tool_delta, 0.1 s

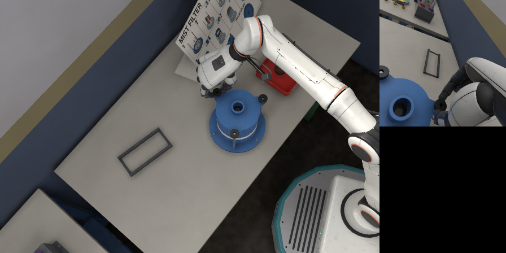R -22 1249 532, 0 100 0, -95 0 -31, 10, tips 21 45 176, 22 89 178, 10 64 89, -15 61 79, -32 59 73. Camera 2308, -9 95 31, 100 9 0

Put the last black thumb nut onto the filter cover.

R500501502500500500490t501516496i502485495m500499500r500500500l501500500
